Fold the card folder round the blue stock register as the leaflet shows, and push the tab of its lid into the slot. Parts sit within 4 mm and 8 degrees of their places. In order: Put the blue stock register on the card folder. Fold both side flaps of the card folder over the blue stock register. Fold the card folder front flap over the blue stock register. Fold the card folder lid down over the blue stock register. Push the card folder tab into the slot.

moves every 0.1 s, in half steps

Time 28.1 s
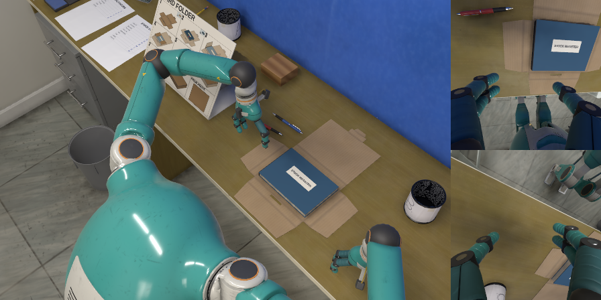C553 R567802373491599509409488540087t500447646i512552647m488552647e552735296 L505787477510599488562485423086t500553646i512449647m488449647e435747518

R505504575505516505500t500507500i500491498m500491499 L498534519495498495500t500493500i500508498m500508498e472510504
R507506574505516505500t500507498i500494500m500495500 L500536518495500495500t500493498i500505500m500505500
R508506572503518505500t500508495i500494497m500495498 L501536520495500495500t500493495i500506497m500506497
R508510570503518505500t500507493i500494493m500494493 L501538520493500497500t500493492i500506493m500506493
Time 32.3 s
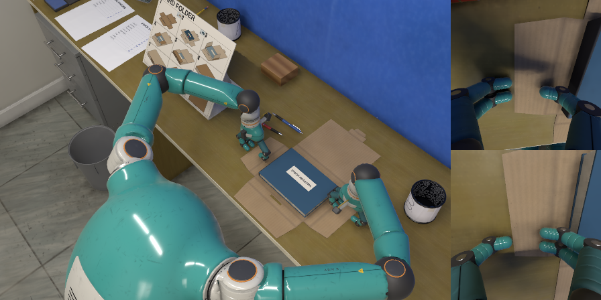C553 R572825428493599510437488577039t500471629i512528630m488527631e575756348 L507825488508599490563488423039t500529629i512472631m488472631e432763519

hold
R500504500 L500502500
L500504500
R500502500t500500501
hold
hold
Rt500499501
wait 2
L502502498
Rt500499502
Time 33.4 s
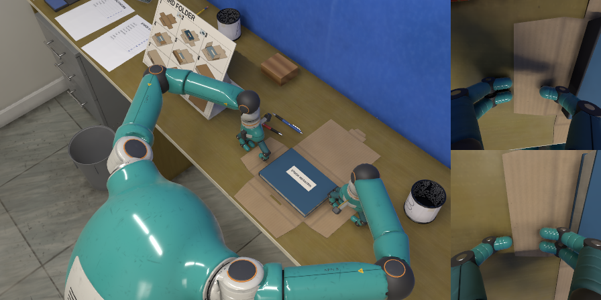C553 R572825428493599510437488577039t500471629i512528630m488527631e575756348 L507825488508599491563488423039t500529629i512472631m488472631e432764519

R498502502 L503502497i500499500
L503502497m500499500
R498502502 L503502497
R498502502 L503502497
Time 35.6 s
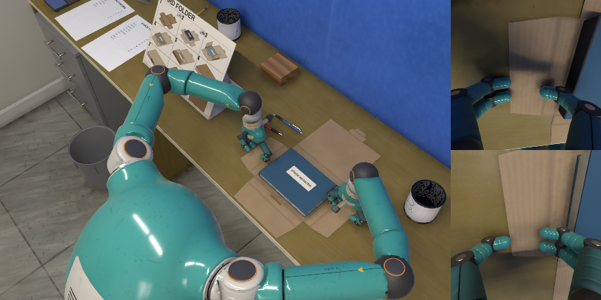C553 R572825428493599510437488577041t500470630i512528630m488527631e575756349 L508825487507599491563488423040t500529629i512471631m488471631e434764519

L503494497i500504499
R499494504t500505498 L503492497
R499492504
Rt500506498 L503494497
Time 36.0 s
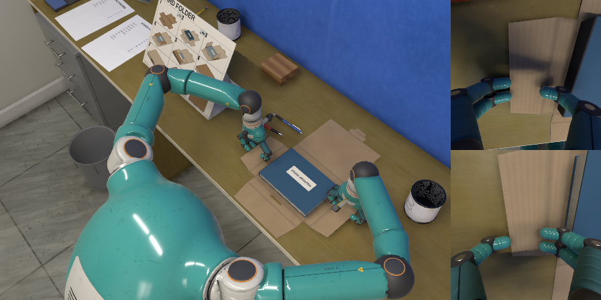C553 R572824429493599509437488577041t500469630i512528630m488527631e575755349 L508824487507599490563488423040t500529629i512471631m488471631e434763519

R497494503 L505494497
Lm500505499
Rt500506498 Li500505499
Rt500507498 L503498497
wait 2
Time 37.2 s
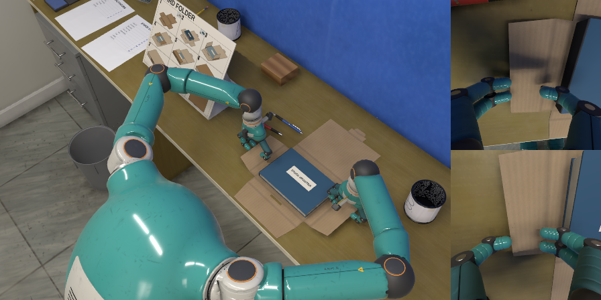C553 R572822429493599509437488577040t500471629i512528630m488527631e575755349 L508822487507599491563488423040t500529629i512471631m488471631e434762519

R493486506 L507484494m500506498
R494484508 L507482494m500506498
R492482508 L508482492
R490480510t500507498 L508482492
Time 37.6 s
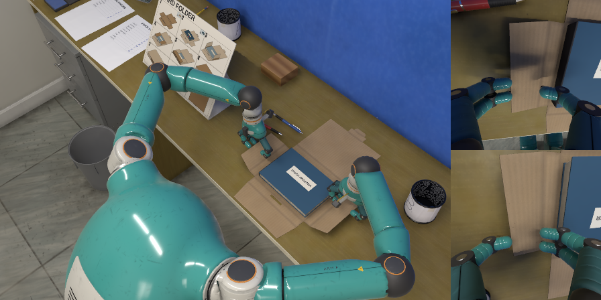C553 R571819429492599509437488577039t500471629i512528630m488527631e575753349 L509818486508599491563488423039t500529629i512472630m488472630e434761519

R490480510 L510480490
R489480513 L511480487
R487480513502500502500e498486511 L513480487498500498500
R487482513 L513480487497500497500
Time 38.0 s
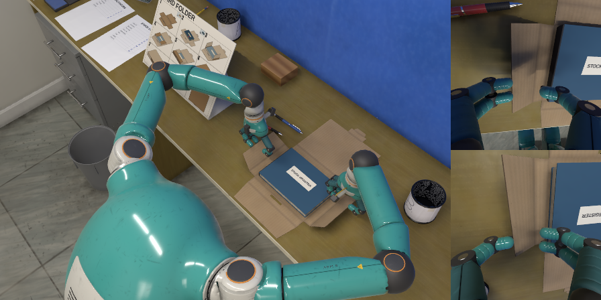C553 R570814431492599510437488577037t500474628i512528630m488527631e575751351 L510814485508599491563488423038t500529629i512473630m488474630e436759518

R487482513502500502500t500503499 L513480485
R489482513t500496501 L511482485498500498500i500498501m500498501
R489480515502500502500t500494502 L511480487i500496501m500496501
R489482515503500503500 L511482487498500498500m500495501
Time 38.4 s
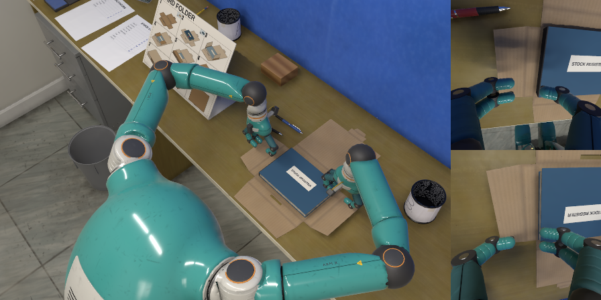C553 R567810434491599511437486577036t500474628i512528630m488527631e575750353 L513810481509599489563485423036t500529629i512475630m488475630e439758518

R489482515t500497501 L513484485i500497501m500497501
R488484517 L515486484498500498500
R488488517502500502500t500499500 L515486484
R488490517 L513488485498500498500
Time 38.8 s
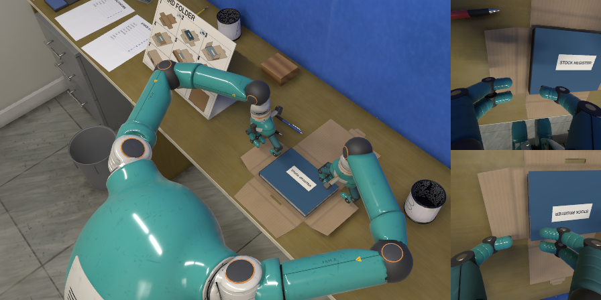C553 R564807438489599513438484576039t500472629i512528630m488527631e574749356 L516806478510599487563483424039t500529629i512472631m488473631e443757517

R489490515 L512490483
R489492513 L511494485
R492496510 L508496490
R497498505
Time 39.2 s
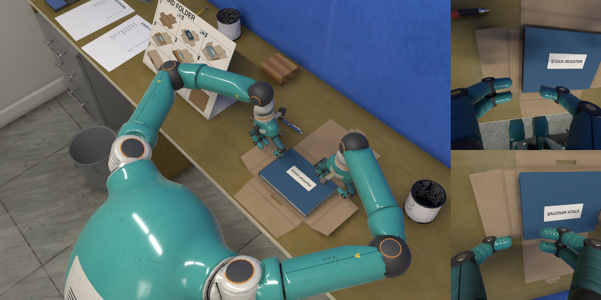C553 R562805441489599513438483576039t500471629i512528630m488527631e574749358 L518805475511598486562483424039t500529629i512472631m488473631e446757516

hold
hold
hold
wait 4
R505502493502500502500t500494503i500508505m500509505 L497500505500500498500t500506502i500492504m500492504
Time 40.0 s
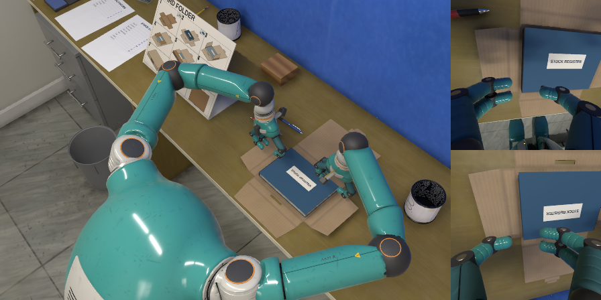C553 R562805441489599513438483576040t500471629i512528631m488527631e574749358 L518805475511598486562482424039t500529629i512472631m488472631e446757516

R509502488503500503500t500490510i500517516m500517516 L492500512497500497500t500509509i500484515m500484515
R514502482505500503500t500482516i500517515m500518515 L486502520495500497500t500517515m500485514
R518504480505500505500m500511509 L481506525495500495500t500514513i500491509
R521506475505500505500i500505503m500505503 L479506525495500495500i500494504m500494504
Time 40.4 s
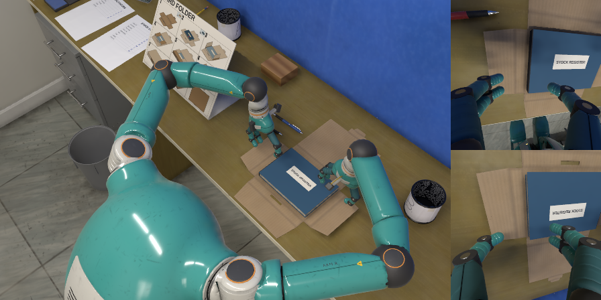C553 R565806436486598517438478576076t500453645i512546646m488546646e575750353 L515806479514598483562478424073t500546644i512456645m488456645e440758518

R519506477505500505500t500496502i500502501 L481508523493502495500
R516508480507500505500t500499499e501500467 L482510520493500495500i500497501
R514508480507502505500 L484512520495500495500t500501499
R514510482505500505500 L488512517495500495500
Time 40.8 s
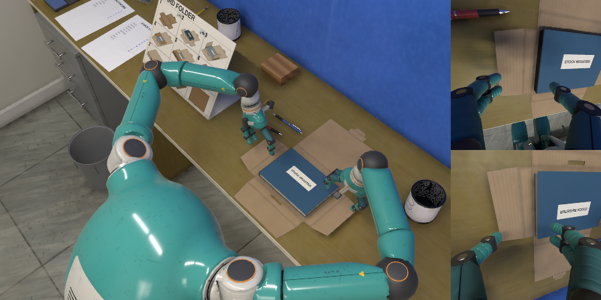C553 R569807432483596522440472575079t500452645i512548647m488548647e575750345 L511808484518596479560472425078t500548645i512452647m488452647e431759519

R513516485505500505500 L489516515495500495500t500501500
R511528487507500505500 L489528515493500495500e472504502
R508534488505500505500 L491536512493500495500
R506532490503500505500 L492532508495500497500
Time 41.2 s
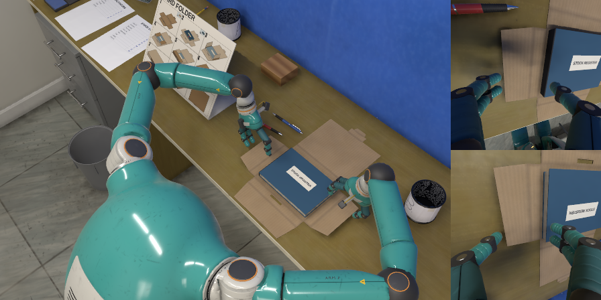C553 R571813429479594525441467574079t500452645i512548647m488548647e575753341 L509814486521594474560467427079t500549645i512452647m488452647e425760520

R505524495503500503500 L495524505
L498512500500500498500
R500502498
R500500500
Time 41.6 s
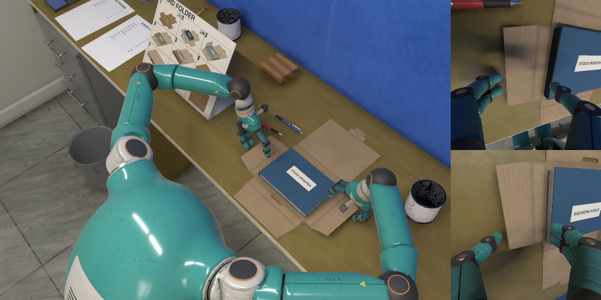C553 R571815429478594526441466573079t500452645i512548647m488548647e575755339 L509816486522594474559466427079t500549645i512452647m488452647e423761520

hold
hold
hold
R498506500 L502504498
R497510503 L503506495
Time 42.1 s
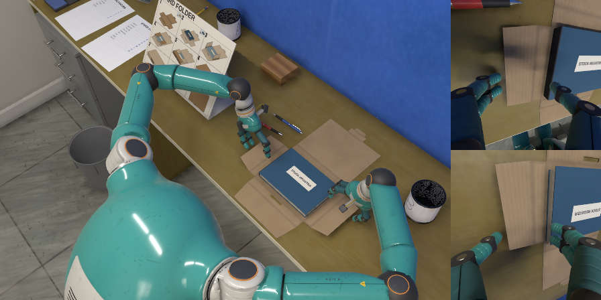C553 R571816429478594526441466573079t500452645i512548647m488548647e575755340 L509817486522594474559466427079t500549645i512452647m488452647e424762520

R497510505 L503508495
R497508505 L503506495
R495504505 L503504495
R495502505 L503502497
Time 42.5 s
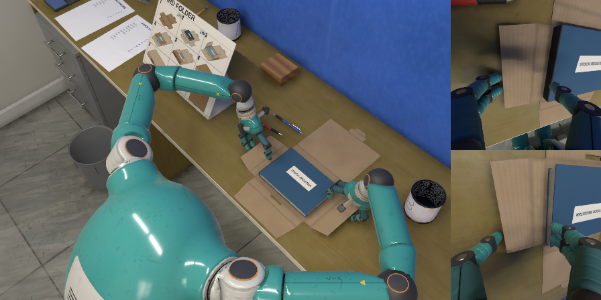C553 R570818430478594526441466573079t500452645i512548647m488548647e575756341 L510818485522594474559466427079t500549645i512452647m488452647e425763520

R497500505 L503500497
R499500504 L503500497
R499500504 L503498495
R497498505 L503494495
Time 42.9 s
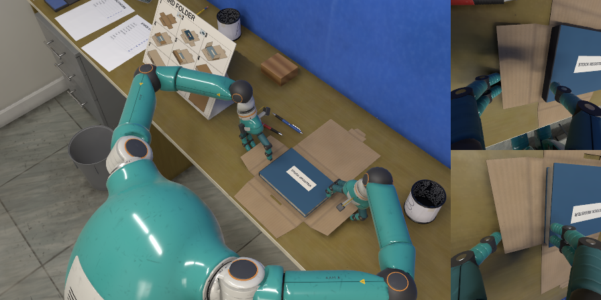C553 R570818431478594526441466573080t500451645i512548647m488548647e575756342 L510817485522594474559466427080t500549645i512451647m488451647e425763520

R497492505 L503490495i500501500
R497488505 L503488495i500502500m500502500
R495486505t500501501 L503486495
R493486506t500502501 L505486493i500503500m500503500
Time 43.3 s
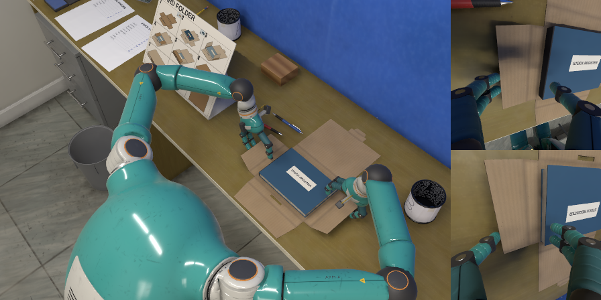C553 R569815432478594526441466573082t500449645i512548647m488548647e575755342 L511815484522594474559466427081t500549645i512451647m488451647e426762520

R494484508 L506484492
R494484508 L508482490i500504500
R494484508t500504500 L508482490m500504500
R492482510 L509484488i500504500
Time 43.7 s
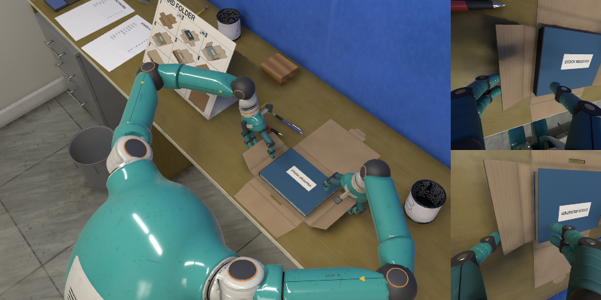C553 R568812433478594526441466573080t500450646i512548647m488548647e575754343 L512811482522594474559466427079t500549645i512452646m488453647e428761520

R491480512 L509482488
R487480515e500486510 L509480486
R486480518t500503500 L513480485e518492498
R486480518 L514480482
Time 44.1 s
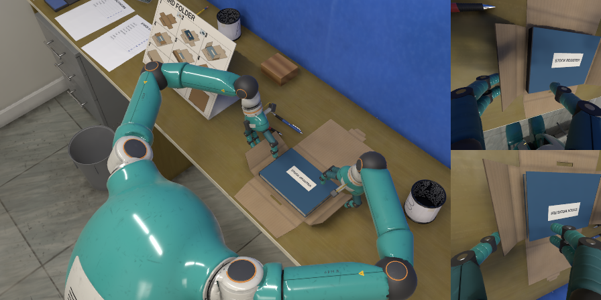C553 R565807437478594526441466573079t500452646i512548647m488548647e575752346 L515806479522594474559466427078t500549645i512453646m488453647e431760519

R484482520 L516480482m500501500
R484488520 L516486480
R484486520 L516486480i500501500
R487490515t500501500 L511490485
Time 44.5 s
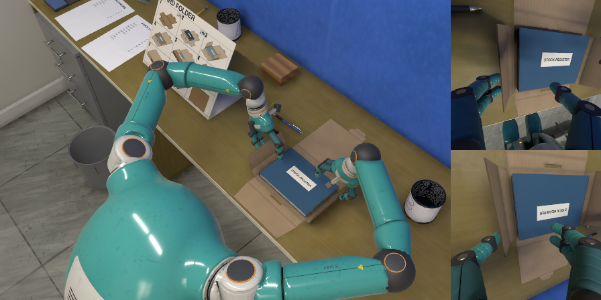C553 R561804441478594526441466573079t500452646i512548647m488548647e575750351 L518803475522594474559466427078t500549645i512453646m488453647e436759518

R494496510 L506494490
Lm500500499
R500500500 Li500500501m500499500
hold
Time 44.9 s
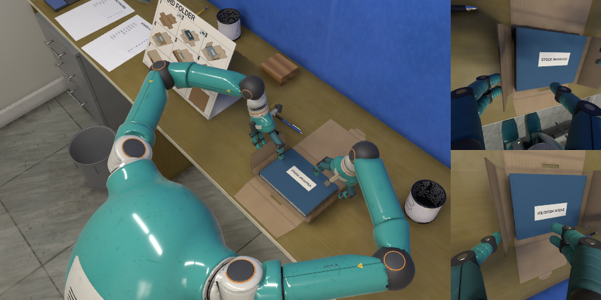C553 R561804442478594526441466573079t500452646i512548647m488548647e575750352 L519803474522594474559466427079t500549645i512453647m488453646e438759518

Rt500501500
Li500501500
hold
R495498505 L505500495
R492496512 L512500489
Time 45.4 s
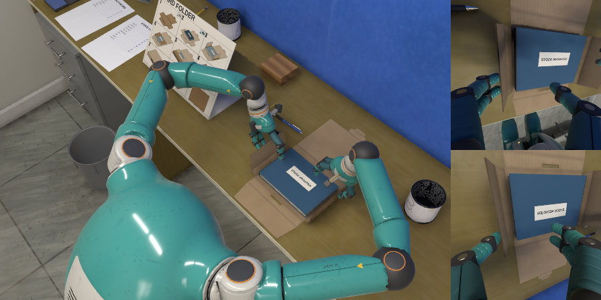C553 R561803442478594526441466573079t500452646i512548647m488548647e575750352 L519803474522594474559466427080t500549645i512452647m488452646e438759518

R489496515500498500500t500500499 L515498486498498498500
R487498515500498498500 L515496486497498497500
R486498518 L513496485500500492500
R484500518498500498500 L512498481504500489500i500502499m500501500
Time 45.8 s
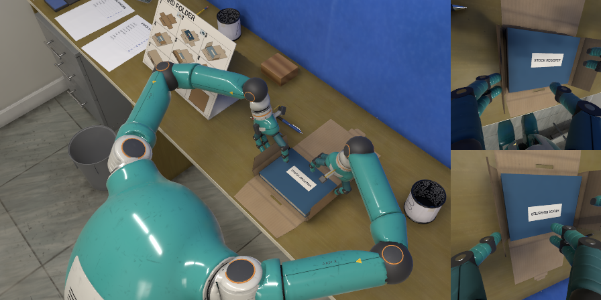C553 R558803445479594526440467573080t500451645i512548647m488548647e574750356 L522802471525593473559464428080t500549645i512452647m488452646e441759517

R484504518t500501501 L512500479503500487500
R482506519498500498500 L510502481503502485500
R486508518 L508504482505502485500i500501500
R486510518500500498500 L508504482505500487500
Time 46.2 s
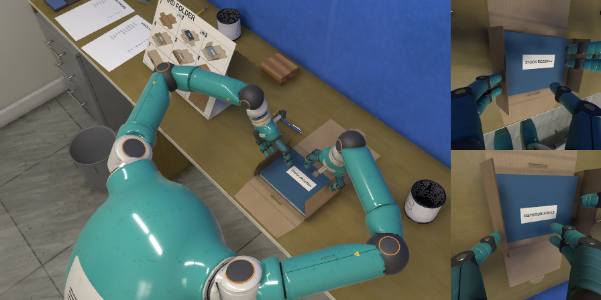C553 R554804449480595524440469573080t500451645i512548647m488548647e574750361 L524802466534591476554460426079t500549645i512453646m488452646e440760517

R489512517498500498500 L508506482505500487500
R489512517498500498500 L507508484505500487500i500500501
R489510515 L505510487505502487500i500499500
R488510511500500498500 L505510485503502485500i500499500m500501501
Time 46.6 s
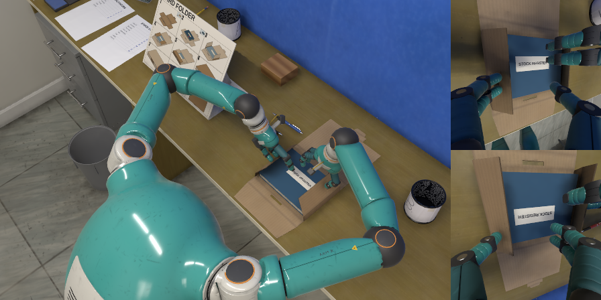C553 R552806453481596522439471574079t500451645i512548647m488548647e573751365 L526804463543588480550458424079t500549645i512453647m488452646e440762517

R494512510 L503510487503502485500
R494514510498500498500 L502510489505500487500
R495514507 L500512492505500487500
R497514507498500498500 L500512492503502485500m500502500
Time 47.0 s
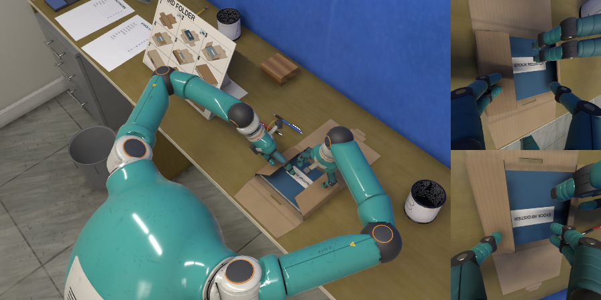C553 R550808454482596521439473574080t500451645i512548647m488548647e572752368 L527805461552584483545456422079t500549645i512453646m488452647e439764518

R497512507 L499510494505502485500e486506501
R497510507500500498500 L499508494505502487500
R497512505500500498500 L499508494503502487500
R497512503 L499510494503502487500
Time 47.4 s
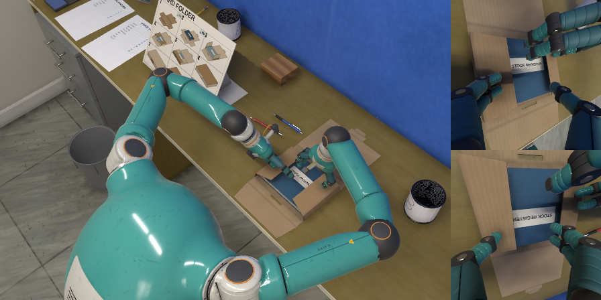C553 R550810455484597520439475575080t500451646i512548647m488548647e572753370 L526807459560579485539455420079t500549645i512453646m488453647e436766518

R497510503498500500500t500501500 L497510497505502487500
R497510503 L497508497505502487500
R498506500500500500500t500502500 L498504498502502491500
hold
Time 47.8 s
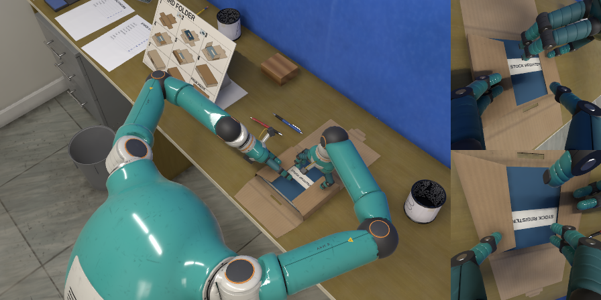C553 R549812456484597518439476575080t500451645i512548647m488548647e571753371 L526808459566574486534454418078t500549645i512453646m488454647e433769518

R500502500
Lm500499500
R500502502500500500500 L502502500
hold
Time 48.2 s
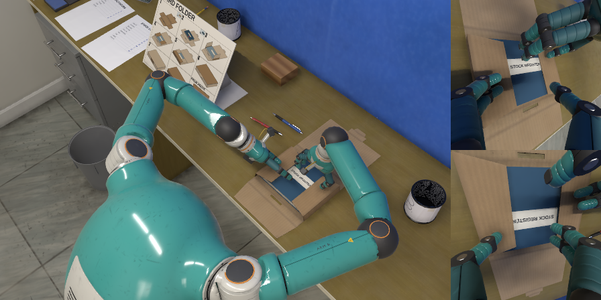C553 R549812456485597518439476575079t500452645i512548647m488548647e571753371 L526808459566574486533454418078t500549645i512453646m488454647e433769518

hold
R500500500 Lm500498500
Rt500500501
L500502500
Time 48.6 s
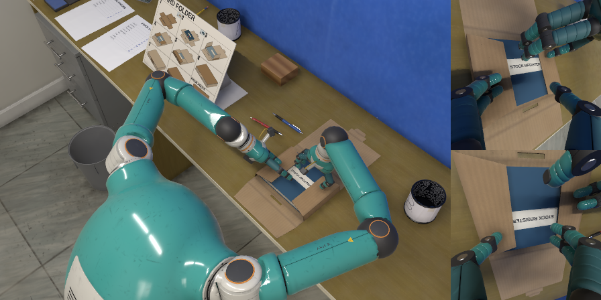C553 R549812456485597518439476575079t500452646i512548647m488548647e571753371 L526808459566574486534454418079t500549645i512453646m488453647e433769518

R500502500 L500504500
R500504500 L500506500m500498500
R500506500 L500506500m500497500
R502506498t500500499 L498504502
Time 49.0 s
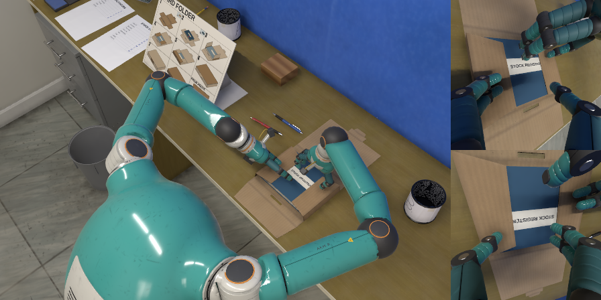C553 R549812456485597518439476575079t500452646i512548647m488548647e571753371 L526809459566574486533454418079t500549645i512453646m488454647e433770518

R501506496t500499499
R503506495 L497502503
R503504495 L495502505m500496500
R503504493t500497500 L495502505m500495500
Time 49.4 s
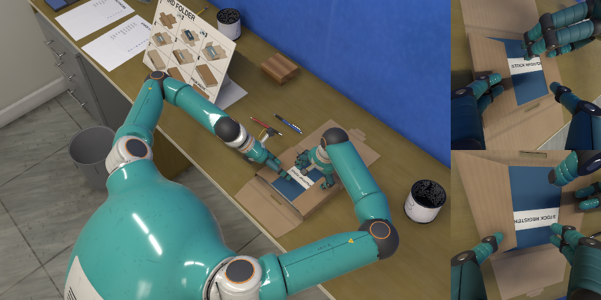C553 R550813455485597518438476575077t500454645i512548647m488548647e572754371 L525809459566573486533454418078t500549645i512453646m488455647e432769518

R505504493t500496500 L497502507
R505504495t500495500 L497502507m500494500
R505504495 L497502507m500493500
Rt500494500
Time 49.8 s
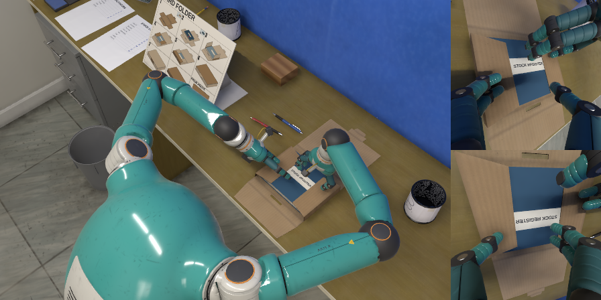C553 R550813454485597519438476575078t500453645i512548647m488548647e572754370 L525809460566573486533454418078t500549645i512453646m488455647e431769518

R503504497 Lm500492499
hold
Lm500491499
Rt500495501 Lm500491500
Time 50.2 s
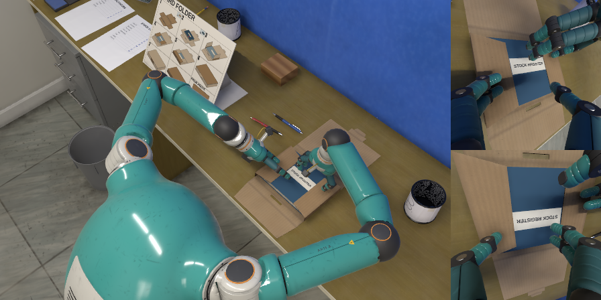C553 R550812454485597518438476575079t500451645i512548647m488548647e572753370 L525809460566573486533454418078t500549645i512453646m488454646e430769519

hold
Lm500491500
Rt500497500
Lm500491500
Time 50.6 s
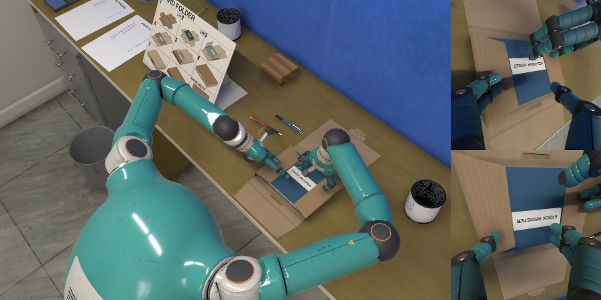C553 R551812454485597518438476575081t500450646i512548647m488548647e572753370 L525809460566573486533454418079t500549645i512453646m488453646e431769519

Rt500495500i500503500m500502500
R500506500
R499506504497500503500t500494500m500502500 Lm500491500
R497506507495500503500t500491499i500504500m500504500
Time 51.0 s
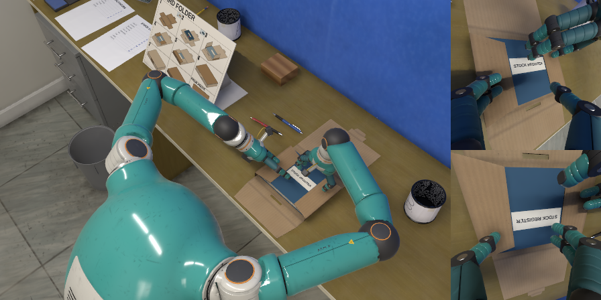C553 R550812454485597517438477575085t500448646i512550647m488549647e572753371 L525809460566573486533454418079t500549645i512453646m488453646e431769519

R495506507495500503500t500494499i500501500m500502500 Lm500491500
R497504507495500503500t500490499i500506500m500506500 Lm500490500
R497504507495500503500t500495500i500501500m500502500
R497502507494500501500t500489499i500507500m500507500
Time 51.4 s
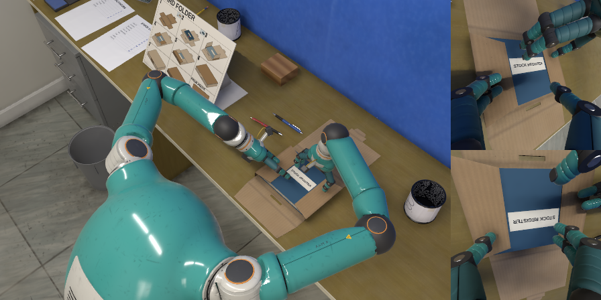C553 R549813456483598513439479576097t500440645i512554647m488554647e570754374 L525809460566574486533454418079t500549645i512453646m488453647e431769519

R497502507492500502500t500496500i500501500m500502500
R498502509492502502500t500490499i500508500m500508500
R496504509494500501500t500497499i500502499m500502499
R495504507494500501500t500492498i500508499m500508499 Lm500490500
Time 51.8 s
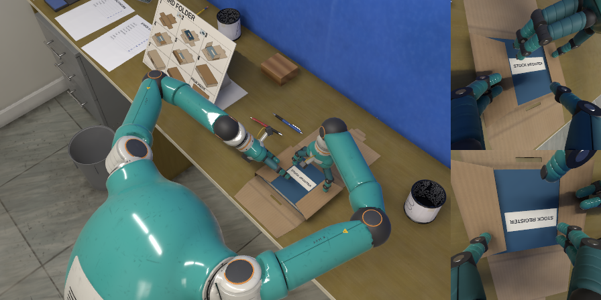C553 R549813457482598508439483577111t500432645i512560647m488560647e569753379 L525809460566574486533454418079t500549645i512453646m488453647e431769519

R497504507492500500500t500497499i500502499m500502499
R495502507492498500500t500492499i500508500m500508500
R496504509494498501500t500498500i500501500m500501500
R496504509494500501500t500495499i500508500m500508500
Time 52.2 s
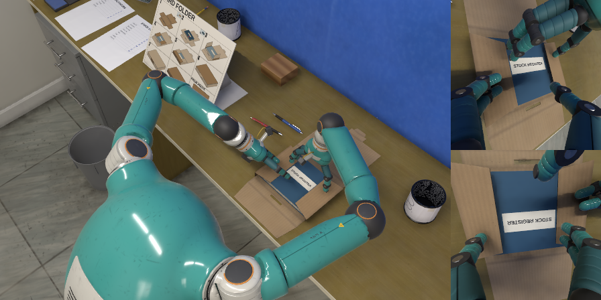C553 R548813459482598502438488578123t500426644i512566646m488566647e566753384 L525809460566574486533454418079t500549645i512453646m488453647e431769519

R495504507492500500500t500500501i500501500m500501500
R495504507492500500500t500497501i500508500m500508500
R494506510492498500500t500501502
R495506507492498500500t500503502
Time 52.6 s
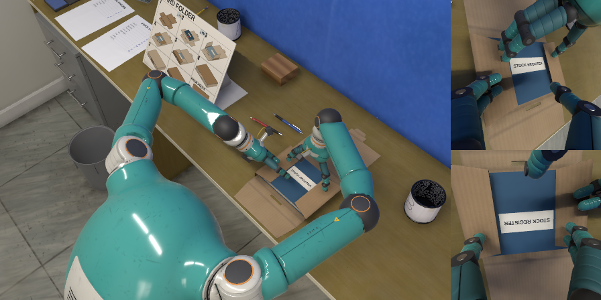C553 R546814460482598495438493578126t500423644i512573646m488573646e564754389 L525809460566574486533454418079t500549645i512453646m488453647e431769519

R497506505494500499500t500505502
R500506502494500499500t500505502
R498506502492498500500t500504502
Rt500504502 Lm500490499
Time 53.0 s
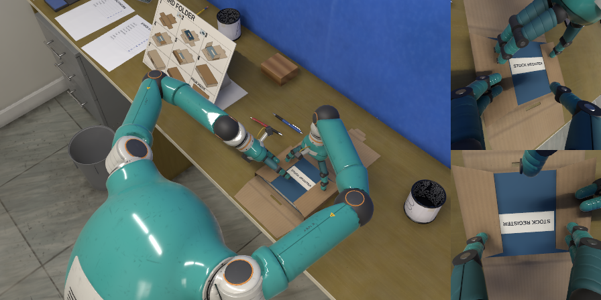C553 R546815460483598489437498578126t500427646i512574646m488574646e561754393 L525809460566574486533454418079t500549645i512453646m488453647e431769519

R500502502
hold
hold
R500504502 L498502500500498500500
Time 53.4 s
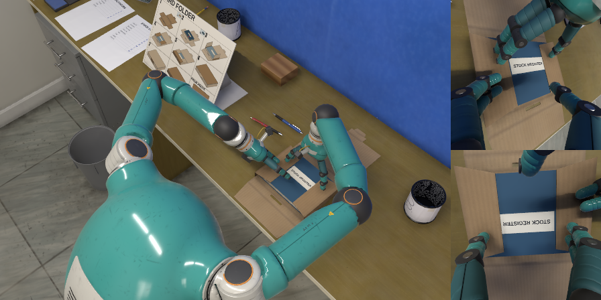C553 R546815461483598488437498578126t500429647i512574646m488574646e561754393 L525809460566574486533454418079t500549645i512453646m488452647e431769519

Rt500501500e500496500 L495496497498496502500i500501500m500495500
R500506500t500501500 L491488490495490505500t500496500i500503500m500502500
R502506500500500502500t500501500 L488480484493486506500t500491500i500507500m500509500
R502506500 L485476481492482508500t500484499i500513500m500516500
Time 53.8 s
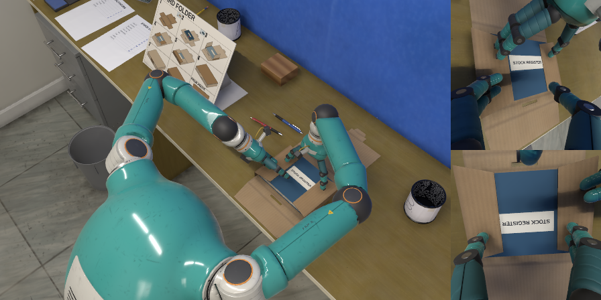C553 R546815461483598488437499578126t500428646i512574646m488574646e561753393 L523806458565575488540453421074t500545645i512455646m488452647e433768518

R500508500 L483478479491478512500t500483498i500513499m500516499
Rt500501501 L484486477491474512500t500503499i500499500m500501500
L487496478491470512500t500503500i500498499m500499499e545496490
L490500482491470512500t500509497i500495495m500496495
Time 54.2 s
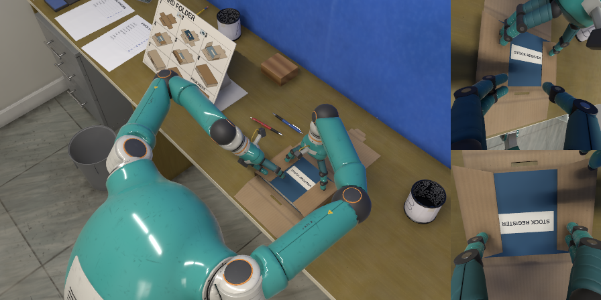C553 R546815461483598488437499578126t500427646i512574646m488574646e561753394 L519803453560580495558452435059t500538644i512462646m488462646e441767517

Rm500499500 L492500481491470514500t500502500i500498500m500498500
L492502483491470514500t500492498i500505499m500505499
L494502485491470512500t500499495i500503493m500502493
Rt500501500 L495502487491470512500t500500493i500502493m500502493
